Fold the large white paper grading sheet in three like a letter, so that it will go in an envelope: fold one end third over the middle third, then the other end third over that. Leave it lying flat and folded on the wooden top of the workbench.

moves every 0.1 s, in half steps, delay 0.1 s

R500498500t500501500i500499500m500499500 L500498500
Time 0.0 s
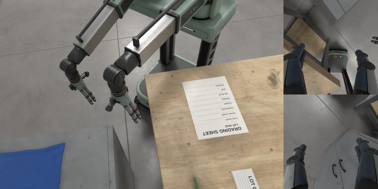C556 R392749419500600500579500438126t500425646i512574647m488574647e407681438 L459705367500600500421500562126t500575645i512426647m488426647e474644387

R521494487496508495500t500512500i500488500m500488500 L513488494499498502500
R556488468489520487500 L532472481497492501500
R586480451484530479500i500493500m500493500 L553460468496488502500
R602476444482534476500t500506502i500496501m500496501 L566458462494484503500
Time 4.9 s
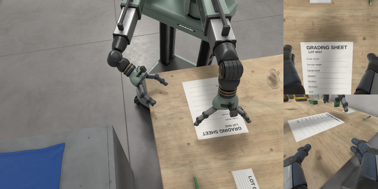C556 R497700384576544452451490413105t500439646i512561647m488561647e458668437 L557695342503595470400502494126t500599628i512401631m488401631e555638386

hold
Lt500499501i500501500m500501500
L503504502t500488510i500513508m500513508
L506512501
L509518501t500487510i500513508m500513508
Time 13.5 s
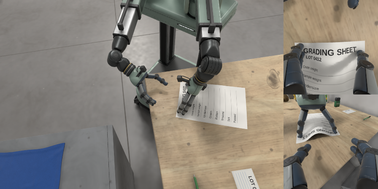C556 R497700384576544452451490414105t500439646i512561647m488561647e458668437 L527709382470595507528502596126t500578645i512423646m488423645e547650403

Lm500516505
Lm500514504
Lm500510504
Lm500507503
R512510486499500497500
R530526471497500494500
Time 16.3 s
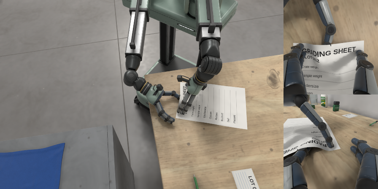C556 R516708366580535451451490413106t500438646i512561647m488561647e470680420 L527709382470595507528502596126t500577645i512423646m488425646e547649403

L525432493t500506495m500494496
R500498500498500499500 L553426489t500503498m500498499
L586442483
L611464476499500497500t500499501
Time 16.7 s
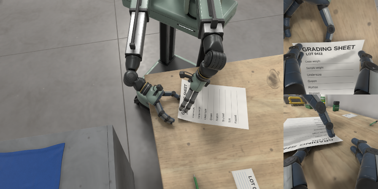C556 R516708366580534451451490413106t500438646i512561647m488561647e470680420 L530701381470595506528503596126t500581641i512421644m488420643e550643403

L625490471
L629506469499500495500
L631518470499500495500
L631522470499500495500
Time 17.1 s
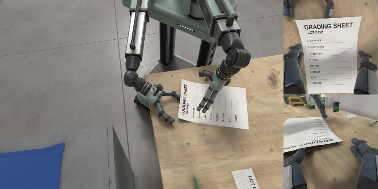C556 R516709366580534451451490413106t500438646i512561647m488561647e470680420 L549697377471595505528503596126t500581642i512421644m488420643e564640399

L632524468499498495500
R497498501 L624522470500498493500
L589514478
L548506489
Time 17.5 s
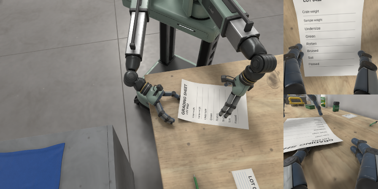C556 R516709366580534451451490413106t500438646i512561647m488561647e470680420 L570701372473596505528503596126t500580642i512421644m488420644e581643394

hold
hold
hold
hold
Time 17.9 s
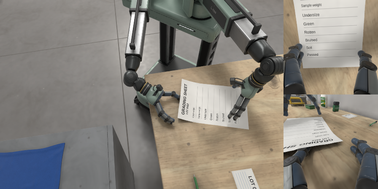C556 R516708366580534451451490413106t500438646i512561647m488561647e470680420 L577702371474597505527503596126t500580642i512421644m488420644e585643392

Rt500512500i500488500m500488500 L502522501
L506544501500498500500
Rt500511500i500488500m500488500 L508550502
Ri500495500m500495500 L503540502
Rt500503500i500495500m500495500
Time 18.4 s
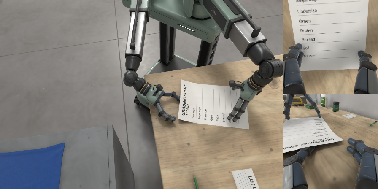C556 R516709366580534451451490413084t500449646i512550647m488550647e470680420 L578708371474597505527503596126t500580642i512421644m488420644e586648392

R500498504500502500500t500504500i500496500m500496500
R504498521500508500500t500498500i500496500m500496500 L499506502
R509498540500516500500t500510499i500487499m500487499
R513498554499522502500t500501500i500497500m500497500
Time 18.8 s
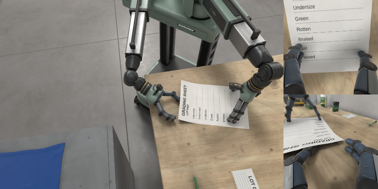C556 R516708367579534450450490414076t500452646i512545647m488545647e471680421 L578710371475597505526502596126t500581642i512421644m488420643e586649392

R514496559499526502500t500515498i500489499m500489499 Lm500501500
R516494560502526501500t500498500i500506500m500506500
R520488558507522500500
R524480542518510497500
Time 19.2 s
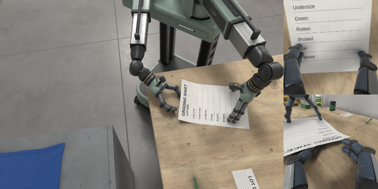C556 R518708376572534439439489422059t500461645i512537646m488537646e477679436 L578710371475597505526502596126t500581642i512421644m488420643e586649392

R528470523528496495500
R532466505533480496500
R534468494531470499500 Lm500502501
R538470490525462501500
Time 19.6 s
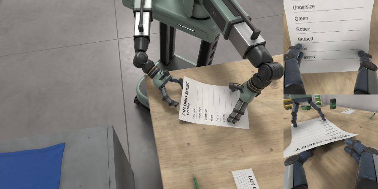C556 R522704381572541443438500422072t500455645i512544646m488544646e480673440 L578710371475597505526502596126t500581642i512421644m488420643e586649391

R541472489520458505500
R545470489517456507500 Lt500500501m500502502
R551470488510456510500
R558468488506462510500 L499504502
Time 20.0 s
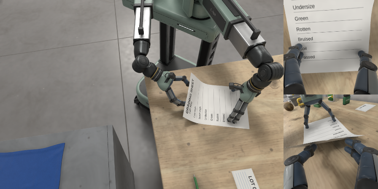C556 R529700380581548466456510411073t500455645i512544646m488544646e481666425 L578710371475597505526502596126t500581642i512421644m488420643e586649391

R563466488502472508500 Lm500502501
R567468488494478506500
R567474488485482505500
R565484487474480506500 Lt500500499
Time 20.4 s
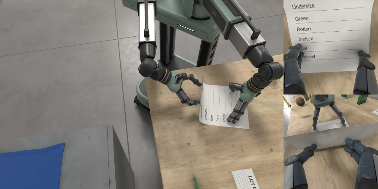C556 R539695378583553482473510404073t500455645i512544646m488544646e489660414 L578710371475597505526502596126t500580643i512421644m488421644e586649392

R561494487468480507500
R558512488471482506500
R554526490479486504500
R539526493487492502500
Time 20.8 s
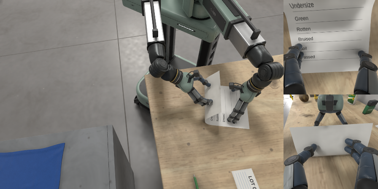C556 R550694376583553483484494401073t500455645i512544646m488544646e497658412 L578710371475597505526502596126t500581642i512421644m488420644e586649392

R521514496
hold
hold
Lm500503500
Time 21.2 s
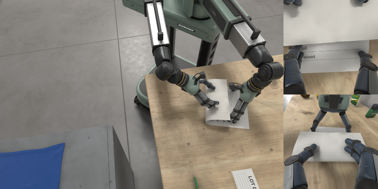C556 R555697375583553483487488401073t500455645i512544646m488544646e502661410 L578710371475597505526502596126t500581642i512421644m488420644e586649392

hold
Lt500499501
Lt500499501
Li500502501m500499500
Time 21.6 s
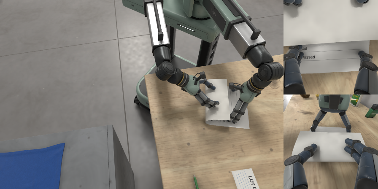C556 R555697375583553483487488401073t500455645i512544646m488544646e502661411 L578710371475597505526502596126t500581642i512421644m488421643e586649392

R497500501 Lt500494503i500505502m500502501
R487502502500502500500 Lt500490504i500508503m500505502
R475508504 Li500507503
R470516504500504500500 Lt500490504i500506502m500506503
R473526503 Lt500493503i500501501m500503502
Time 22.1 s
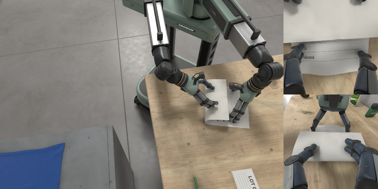C556 R553698376583553483487488402073t500455645i512544646m488544646e500662411 L578710371475597506526501596126t500580643i512427646m488421643e586649392

R483532502 Lt500495503i500499500m500502502
R491534499 L497500498
R496526500 L497476498
L493452500
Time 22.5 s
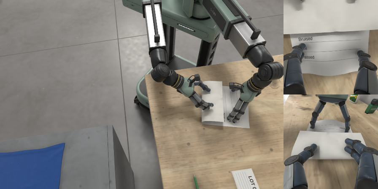C556 R550703376583553482485488402073t500455645i512544646m488544646e498666412 L578710371475597505526502596126t500579643i512428647m488421644e586649392

L471438506499498509500m500502501
L445444512502496517500t500505497i500493497m500498499
L422470515505494524500
L433490512504496521500i500494497
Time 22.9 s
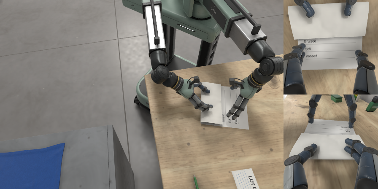C556 R550705376583553482485488402073t500455645i512544646m488544646e498667412 L574702371471596505525503597126t500575645i512427646m488423645e585644393

hold
hold
hold
hold
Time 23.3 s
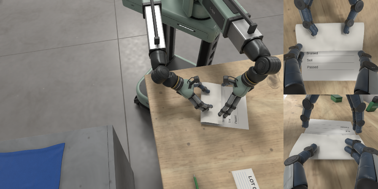C556 R550705376583553482485489402073t500455645i512544646m488544646e498667412 L566701373463593506523503597126t500580642i512421644m488421644e582644394

L482502503501498505500
L468508507502498508500
L468528507502498508500
L479546504
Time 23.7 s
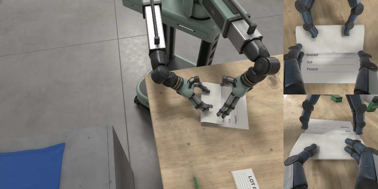C556 R550705376583553482485488402073t500455645i512544646m488544646e498667412 L564701373461592506523503597126t500581642i512421644m488421644e581645394

L490550501
L495540501
L497524501
L499510502
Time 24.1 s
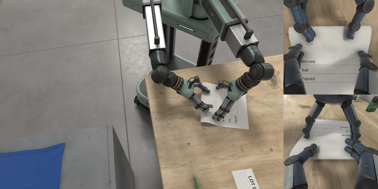C556 R550705376583553482485489402073t500455645i512544646m488544646e498667412 L561709373458591507522503597126t500581642i512421644m488421644e580651394

hold
hold
R481500501500494500500
R464502502498490499500
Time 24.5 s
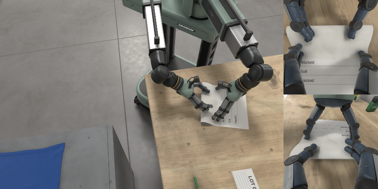C556 R550705376583553482486488402073t500455645i512544646m488544646e498667412 L561710374458591507522503597126t500580642i512421644m488421644e580652394

R457508503498490499500
R466516503
R475520504
R482520503
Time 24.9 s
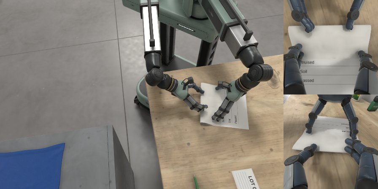C556 R544706376584553485490488401073t500455645i512544646m488544646e493669410 L561710374459591507522503597126t500580642i512421644m488421644e580652394

R487514502
R493508500
hold
Rm500500501
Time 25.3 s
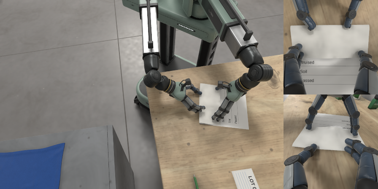C556 R542709377584553485490488401073t500455645i512544646m488544647e491671410 L561710374459591507522503597126t500580642i512421644m488421644e580652394

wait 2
R500482504
R500468512
R506466538
R512478563502500501500
R510498566
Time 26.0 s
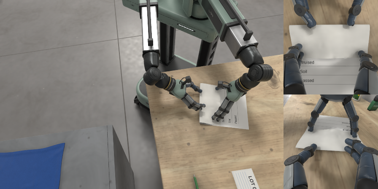C556 R543705379584553485490488401073t500455645i512544646m488545647e491668412 L561710374459591507522503597126t500580642i512421644m488420643e580652394

R506514550
R500524528
R497524512
R497518505 Lt500500501
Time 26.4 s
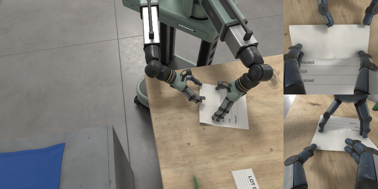C556 R544706388583553485490488401073t500455645i512544646m488544647e492669421 L561710374459591507522503597126t500580642i512421644m488420643e580652394

R497508501 Lt500499501
Rm500500499
R498498499
R497482494
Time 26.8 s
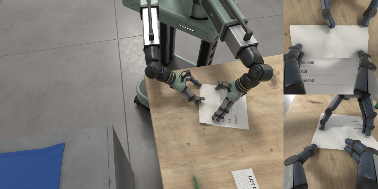C556 R544709388583553486490488401073t500455645i512544646m488544647e492670421 L561709374459591507522503597126t500580643i512421644m488420643e580652394

R497468482
R492468454
R490478425
R487490402
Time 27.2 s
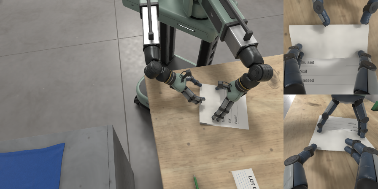C556 R543705384583553486490488401073t500455645i512544646m488544646e492668419 L561709374459591507522503597126t500580643i512421644m488420643e580652394

R486496397
R486506413
R486516436
R489524463
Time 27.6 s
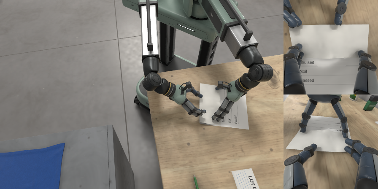C556 R541705369583553486491489401073t500455645i512544646m488544646e490667403 L561709374459591507522503597126t500580643i512421644m488420643e580652394

R491526483
hold
hold
hold
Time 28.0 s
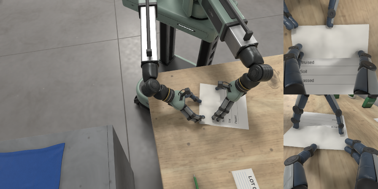C556 R540708365584553486490489401073t500455645i512544646m488544646e489671399 L561709374459591507522503597126t500580643i512421644m488420643e580652394

Rm500500501
Lt500500499
hold
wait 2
L498498499500500500500t500499501
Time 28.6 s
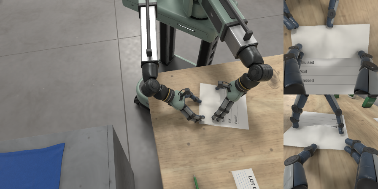C556 R540708365583553486490489401073t500455645i512544646m488544647e489671399 L561710374458591507522503597126t500581642i512421644m488420643e580652394

Lt500498502
hold
Lt500497502
R499500502m500500499
hold
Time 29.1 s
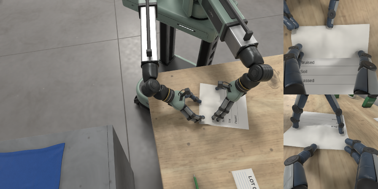C556 R540709365583553486490489401073t500455645i512544646m488544646e489671399 L561709374458591507522503597126t500580643i512421644m488420643e580652394

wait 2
R492478502t500492500i500507500m500507500 Lt500505497i500493496m500493496
R481460510498504499500t500479499i500516500m500516500 Lt500505496m500492495
R449456524498514496500t500479499 Lt500506495m500492494
R419466541500524493500t500489499 L499492502500498500500t500504497m500497498
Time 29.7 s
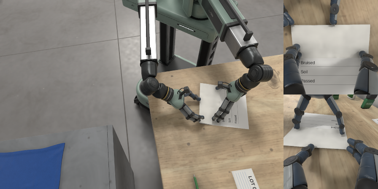C556 R539705366583553485489488401094t500443646i512554647m488554647e488669400 L561710373458591507522503597126t500584640i512415641m488415640e580652394

R395480553499530490500t500499500i500504500m500504500 L495472497498490499500i500499499
R385486558499532490500 L490450490500474496500m500501501
R384488560499534490500 L476450470501438491500
R383488559498534492500 L463462453504402486500
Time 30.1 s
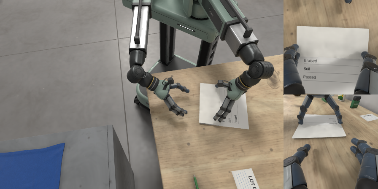C556 R522702374582549471473489405106t500437645i512561646m488561646e477667414 L560705372459591503514503599126t500587638i512414640m488413639e580649394

R384490557499534490500 L461476440505376484500
R390492554498532492500 L467482437505364484500
R421494540500522493500 L499488442503360490500
R456496523499512497500 L531492451500358496500
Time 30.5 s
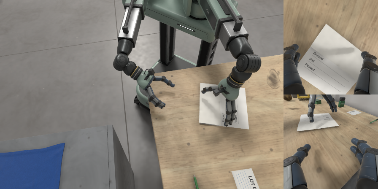C556 R504700382577544455455490412106t500437645i512561646m488561646e463668432 L555701362473595483450501586126t500587638i512414639m488414639e570644397

L557496461500358500500
L568496470500358500500
L573498487500358500500
L574498504498358499500
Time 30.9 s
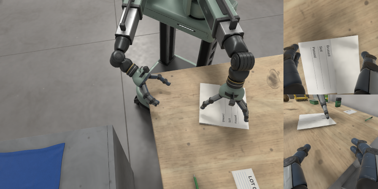C556 R500700384576544452452490413106t500437645i512561646m488561646e460668437 L565701356494595470403501524126t500587638i512414639m488414639e566643399

L572498519498358499500
L568500530498356499500
L559502546500356500500
L550508557501360498500
